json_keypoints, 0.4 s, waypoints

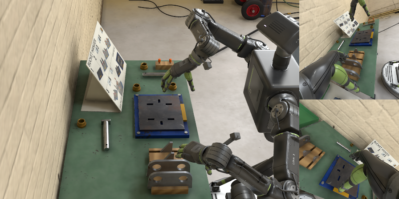R 426 17 1102, 0 0 -100, 100 0 0, 96, tips 15 -12 123, 21 106 124, 4 106 125, -13 107 122, -28 104 102. L 388 355 1030, -14 -26 -96, -64 76 -11, 96, tips 15 12 123, 21 -106 124, 4 -106 125, -13 -107 122, -28 -104 102. Base. Camera 636 1340 2072, -6 -79 -61, -100 4 3
{"right": {"points": [426.1, 17.3, 1222.1, 367.9, 17.0, 1102.2, 483.9, 17.0, 1102.0], "thumb": [14.9, -12.0, 123.1], "index": [21.1, 105.6, 124.2], "middle": [3.9, 106.3, 125.3], "ring": [-12.6, 106.7, 121.6], "little": [-28.2, 104.3, 102.2]}, "left": {"points": [404.4, 386.1, 1144.7, 351.1, 399.5, 1023.3, 425.0, 311.1, 1036.5], "thumb": [15.0, 12.0, 123.1], "index": [21.1, -105.6, 124.2], "middle": [4.0, -106.2, 125.3], "ring": [-12.6, -106.9, 121.5], "little": [-28.2, -104.4, 102.2]}, "base": [0.0, 0.0, 0.000]}

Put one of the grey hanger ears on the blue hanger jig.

{"right": {"points": [426.0, 17.0, 1222.0, 367.8, 17.0, 1102.1, 483.8, 17.0, 1101.9]}, "left": {"points": [454.6, 310.0, 1157.9, 429.0, 346.8, 1032.4, 456.4, 235.1, 1047.6]}, "base": [0.0, -0.2, 0.000]}
